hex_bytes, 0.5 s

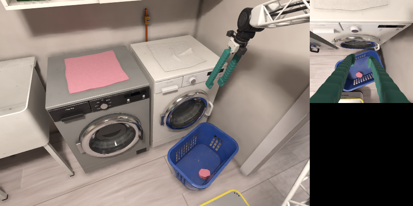R 391 639 839, -6 97 22, 96 0 27, 54. Camera 1518, 2 70 71, 100 -3 0

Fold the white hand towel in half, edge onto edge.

D1691B5B08689856E9B70
